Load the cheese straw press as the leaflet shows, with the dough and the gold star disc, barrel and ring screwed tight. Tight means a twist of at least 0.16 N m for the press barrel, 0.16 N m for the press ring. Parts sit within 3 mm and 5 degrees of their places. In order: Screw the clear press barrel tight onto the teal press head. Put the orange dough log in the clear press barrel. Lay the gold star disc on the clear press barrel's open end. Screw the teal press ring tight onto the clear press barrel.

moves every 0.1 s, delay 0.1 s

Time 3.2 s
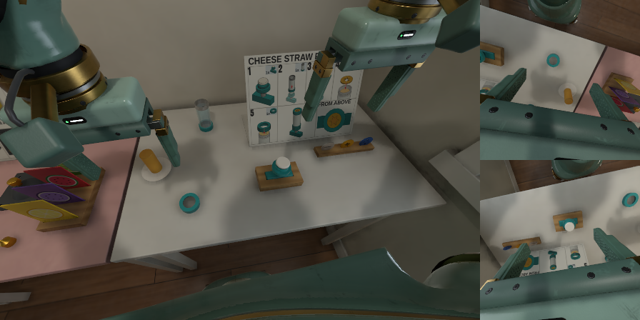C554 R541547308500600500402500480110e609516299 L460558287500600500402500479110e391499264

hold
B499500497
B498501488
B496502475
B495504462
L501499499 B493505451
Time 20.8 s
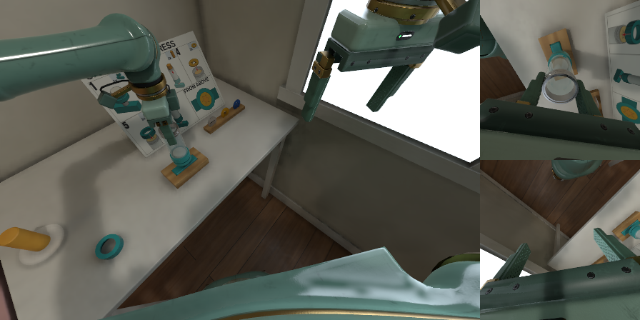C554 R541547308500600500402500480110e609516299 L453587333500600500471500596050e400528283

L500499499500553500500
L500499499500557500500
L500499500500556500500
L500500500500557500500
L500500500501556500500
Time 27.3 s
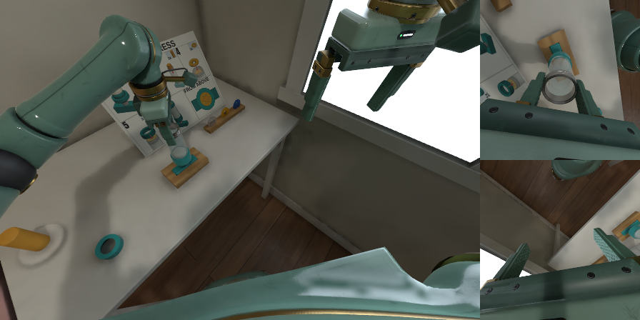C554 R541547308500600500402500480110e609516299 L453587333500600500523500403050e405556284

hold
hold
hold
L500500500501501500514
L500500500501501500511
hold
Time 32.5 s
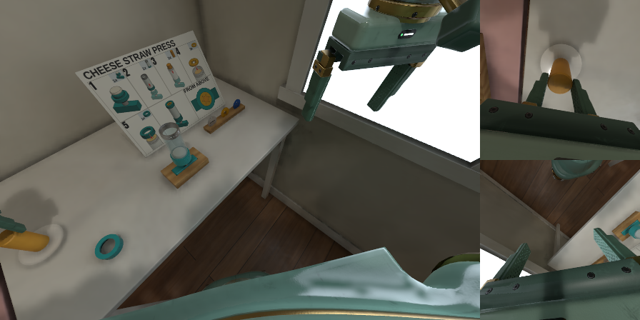C554 R541547308500600500402500480110e609516299 L367608271500600500563500578040e365537201

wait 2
L500492502
L501482505
L504467513
L508456523
L515451535
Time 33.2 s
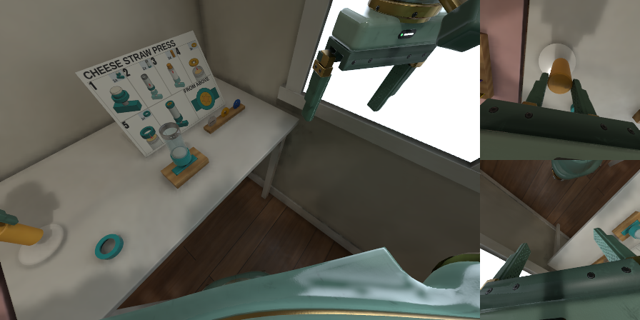C554 R541547308500600500402500480110e609516299 L368598275500600500563500578040e364537202

L522452543
L527454548
L529456550e503490559
L530456549500500501500
L532453548
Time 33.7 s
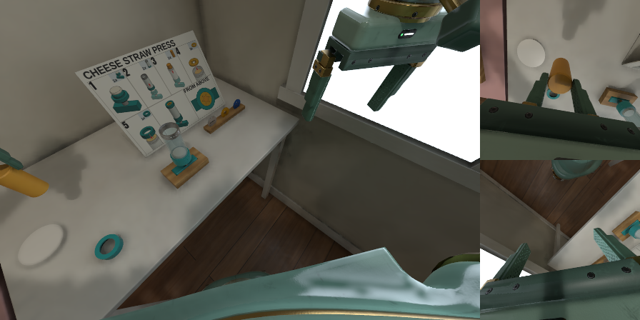C554 R541547308500600500402500480110e609515299 L380574298500600499563500578040e363535226

L536453544
L540453540500500500500
L545456535
L549461532
L553473526
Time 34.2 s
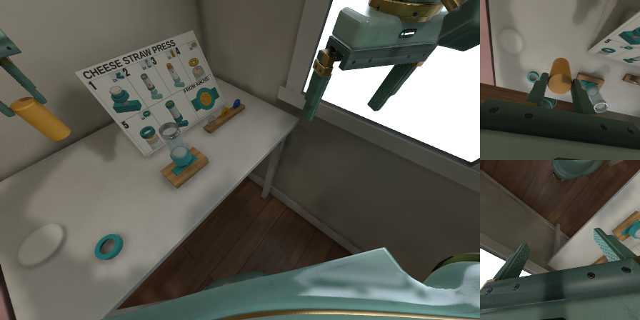C554 R541547308500600500402500480110e609515299 L398553318500600498563501578040e374521255

L557485521500500500500
L561494517
L564498514500500500500
L563504510
L560511507
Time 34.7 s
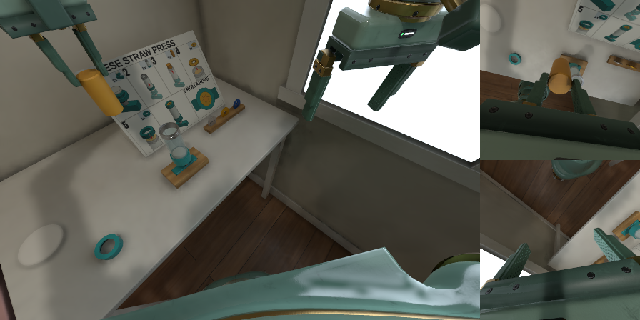C554 R541547308500600500402500480110e609515299 L431545330499600498563503578040e392511272

L550523505
L539531503
L524529501
L511519500
L503511499
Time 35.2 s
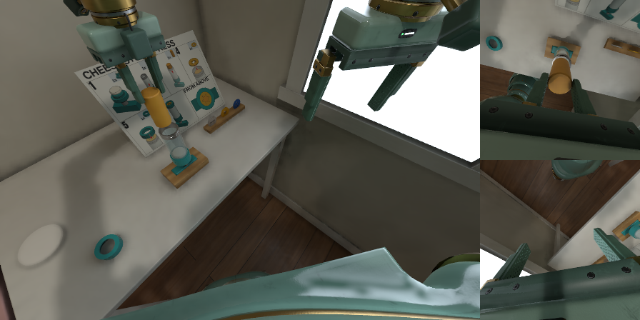C554 R541547308500600500402500480110e609515299 L452557332499600498563502578040e403515282

L500506499500500500500
hold
hold
hold
L500501500
L500503500
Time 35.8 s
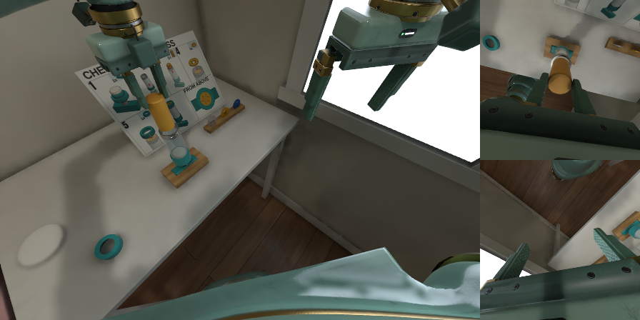C554 R541547308500600500402500480110e609515299 L452559332499600498563502578040e403517283

L501506500
L501508500
L501514500
L501520499
L501525499
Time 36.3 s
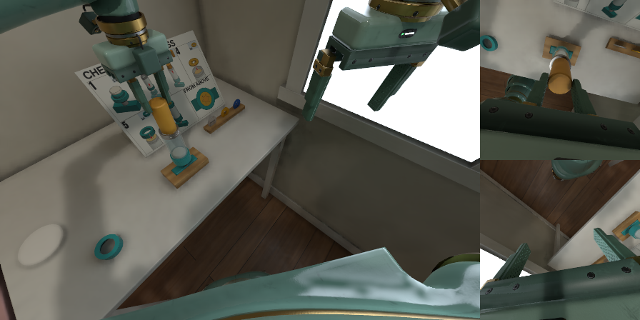C554 R541547308500600500402500480110e609515299 L453563333499600498563502578040e403520283

L501526499
L500526499
L500523500
L499517500
L500509500
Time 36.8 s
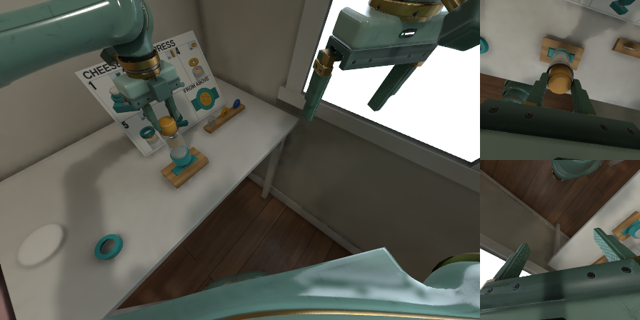C554 R541547308500600500402500480110e609515299 L453577332499600498563502578040e401529284

hold
hold
hold
L500499500500500500515
L500499500500500500511
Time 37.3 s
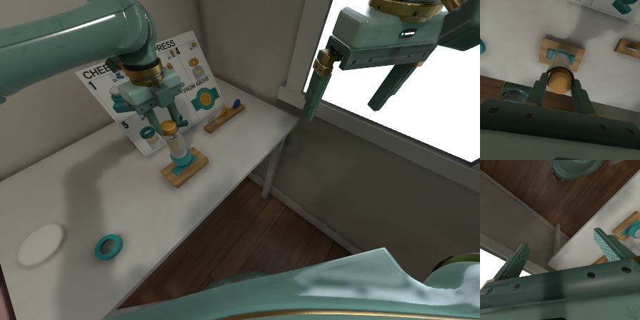C554 R541547308500600500402500480110e609515299 L453580333499600498563503578040e401530284

hold
L500500499
hold
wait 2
L500491500
L500480500
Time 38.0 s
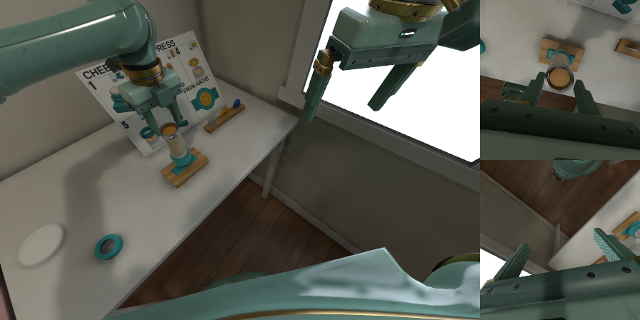C554 R541547308500600500402500480110e609515299 L453580333499600498563503578051e401531284

L501467500501500499500
L501460500
L501466500501500499500
L501479500501500499500
L500490499
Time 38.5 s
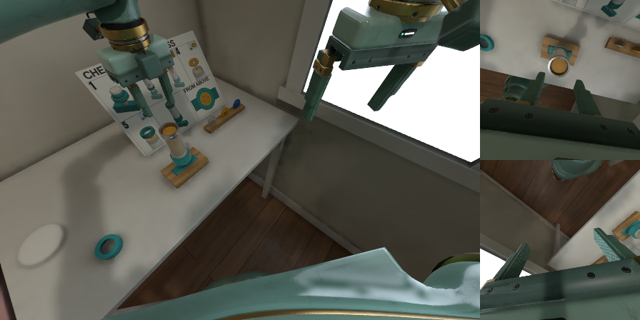C554 R541547308500600500402500480110e609516299 L453564333500600499563500578051e402521283

L500496499
hold
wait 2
B500500501
B502496509
B505490524
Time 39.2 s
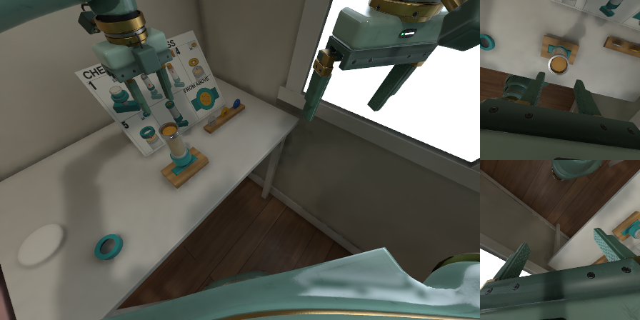C554 R541547308500600500402500480110e609515299 L453562333501600500563500578051e402519283

B509483541
B513478555
B516474565
B516472569
B516472569
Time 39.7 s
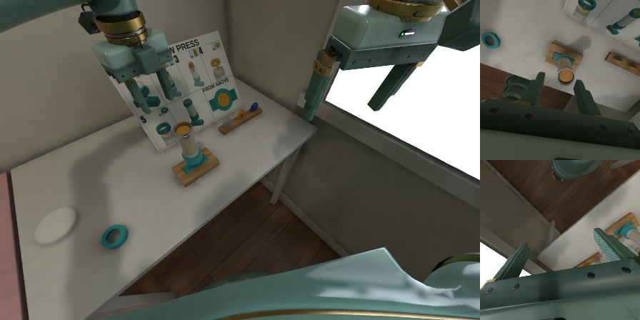C554 R541547308500600500402500480110e609515299 L453562333500600500563500578051e402520283

B515475563
B513478554
B509484539
B504491521
hold
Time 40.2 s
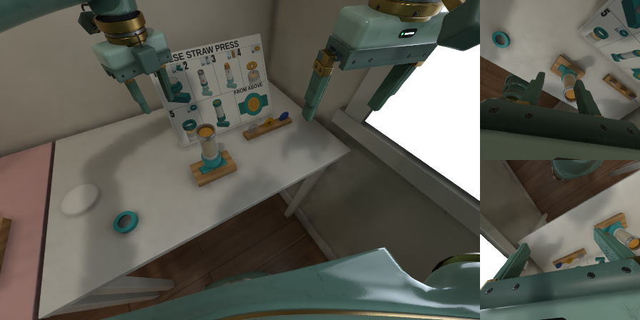C554 R541547308500600500402500480110e609515300 L453562333501600499563500578051e402519282

hold
hold
hold
L500500500
hold
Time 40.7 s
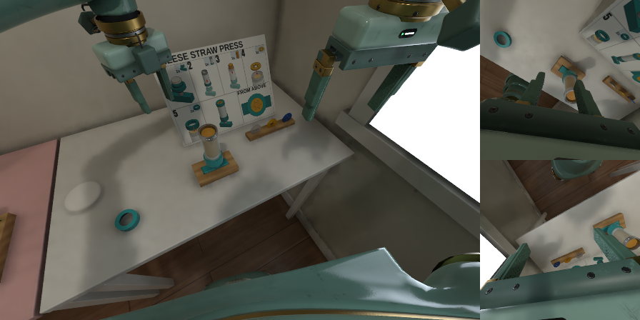C554 R541547308500600500402500480110e609515299 L453562333501600499563500578051e402519283

hold
hold
R500502502500503500500 L498502496500497500500
R499505506500508500500 L495504492500492500500
R498510513500515500500 L491508485500485500500
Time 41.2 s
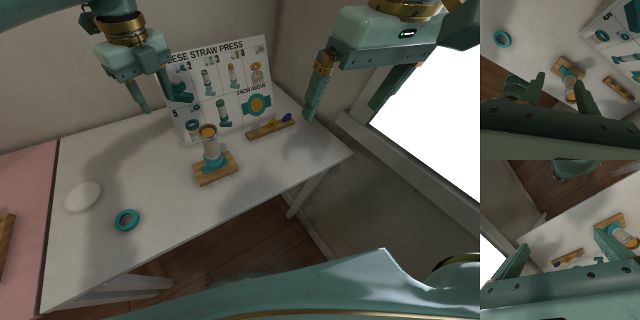C554 R541547308500600500402500481110e609516299 L453563332500600499562500579051e402520283

R496514519500522500492 L487512479500478500500
R496519526500529500500 L483517473500471500500
R496522531501534500487 L480519468500466500500
R496524533501536500500 L478519466500463500500
R495524533501537500496 L477519465499463500515
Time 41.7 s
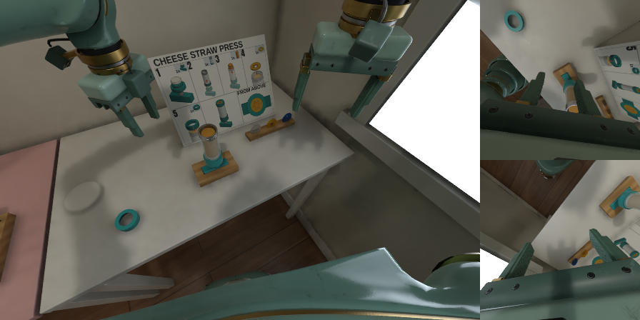C554 R540555319500600500403500524097e607521302 L446570321500600501523499597051e390519274

R495524533500537500500 L477519466499463500500
R495523533501537500495 L478519466499463500500
R495523533501537500500 L480519467499463500500
R495525535501538500495 L480521466499462500500
R496527536501537500500 L479522466499463500500
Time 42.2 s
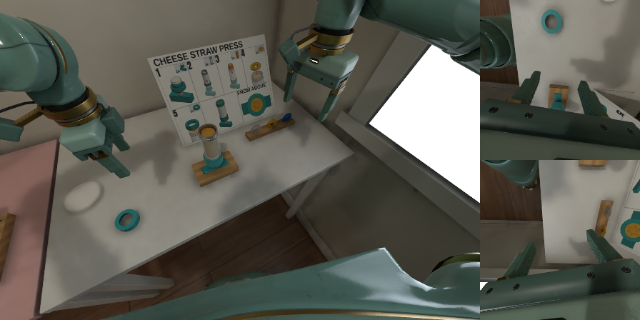C554 R537568337500600499439501579088e601529308 L435580304500600501458499591066e377520259

R496527536501537500496e484523510 L478521466499464500500
R495526534501537500500 L479519468499466500500
R495524532501537500495 L481517472499469501512
R495524533501537500500 L485514477499475501500
R495525535501538500496 L489511483500482500500
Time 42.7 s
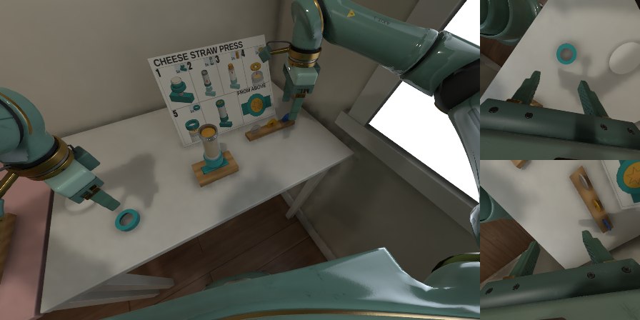C554 R535582355500600499501501600074e592539313 L424591287500600500412500548073e368525243

R495524534501537500500 L495506491500491500500
R495523533502537500500
R495523532502537500500 L500499499
R495523532501536500500
R495524529501531500500
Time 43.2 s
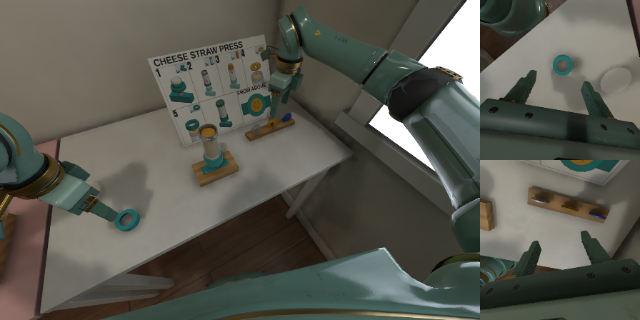C554 R532595372500600499563500577070e578547317 L421594283500600500405500532078e366527237

R496527524501525500492e470508504
R498530515501516500500e479509501
R499528508501509500500
R499517503502504500500
hold
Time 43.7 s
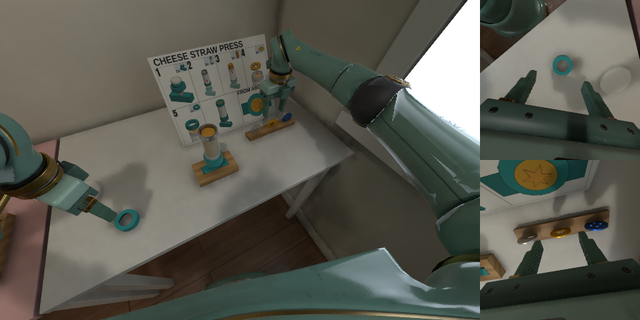C554 R531609382500600499588501547062e564551319 L421594282500600500405500533078e366527237

hold
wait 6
R500499500
hold
hold
hold
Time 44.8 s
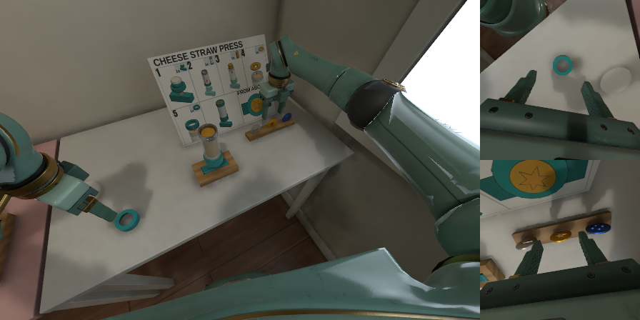C554 R530611383500600500589500546062e564552319 L421594283500600500405500533078e366527237

R500508499
R500516498
R501522498
R501522499
R501516499
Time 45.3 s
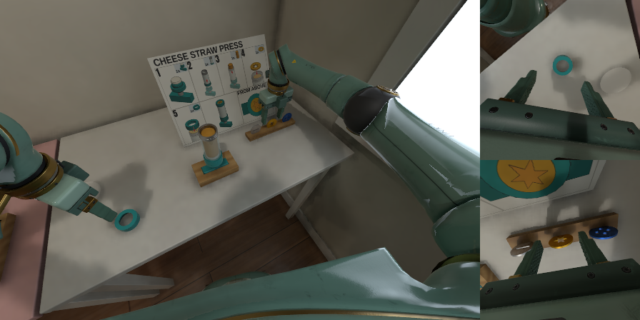C554 R531618383500600500589500546062e564555318 L421594282500600500405500533078e366527237

R500510499500500500494
R500505500
hold
R500500500
R500500500500500500485
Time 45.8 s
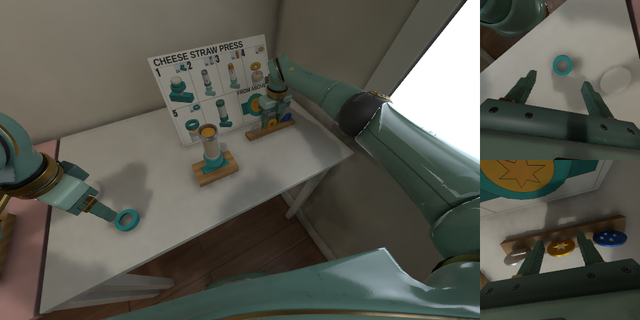C554 R531622382500600500589500546056e562557318 L421594283500600500405500533078e366527237

hold
hold
hold
R501491500
R500480500
R498465499502499501500
